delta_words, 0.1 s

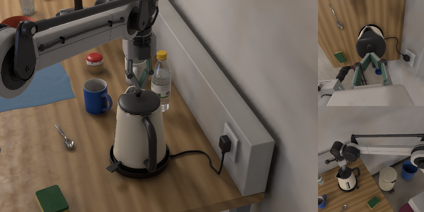R -36 821 1173, 0 100 0, 95 0 32, 0. Camera 1095, 1 61 80, 100 -2 0

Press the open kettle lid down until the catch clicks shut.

R left 3 down 14 away 11 tipaway 0 open 1
